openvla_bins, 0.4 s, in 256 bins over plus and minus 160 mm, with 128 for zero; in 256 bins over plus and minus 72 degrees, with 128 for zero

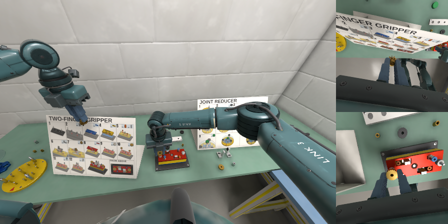R -40 199 552, 0 79 62, 99 -10 12, 26. L -316 21 406, 0 78 62, 100 6 -7, 12. Base. Head 5 38. Camera 596, 0 -79 -62

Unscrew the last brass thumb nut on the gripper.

128 128 128 128 83 93 0 128 128 128 128 128 128 0 128 128 128 128 128
